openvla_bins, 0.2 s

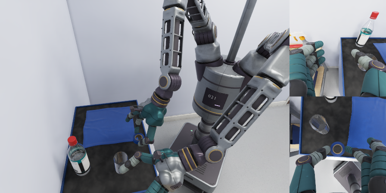R -28 209 894, -39 78 49, -28 -61 74, 57, tips 0 -44 232, 37 124 232, 0 40 234, -37 125 232. L -68 345 651, -89 44 10, -21 -60 77, 110, tips 0 71 232, 37 -68 235, 0 -68 235, -37 -68 235. Camera 834, 2 -79 -61

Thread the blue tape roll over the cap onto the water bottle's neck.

101 117 104 127 125 126 53 128 128 128 128 128 128 128 128 128 128 128 128 128 128 128 128 128 128 140 128 128 128 128 128 128 128 128 128 128 128 128
